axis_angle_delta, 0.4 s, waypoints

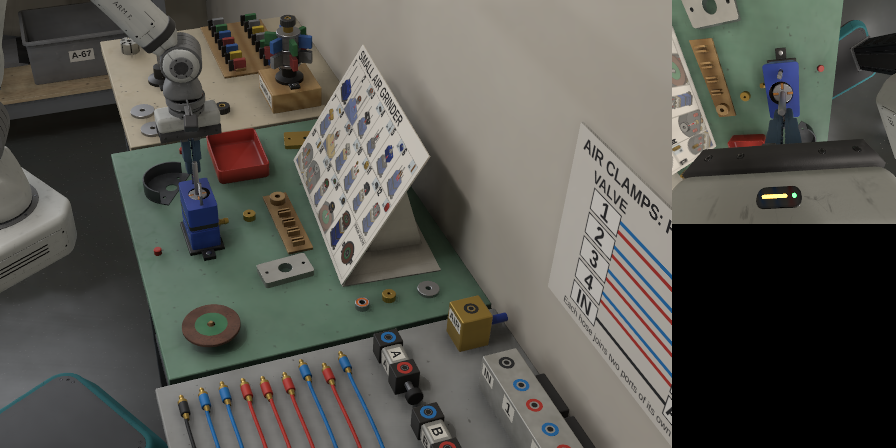R 347 -238 157, 0 0 -100, -87 49 0, 3. Base. Camera -528 -1378 1128, 59 52 -62, 67 -74 1

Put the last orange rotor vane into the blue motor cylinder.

position: 0.0 -0.1 -0.3; rotation: -0.58 -0.76 -0.29 0.1; gripper: 0.0
base: 0.0 0.0 0.0
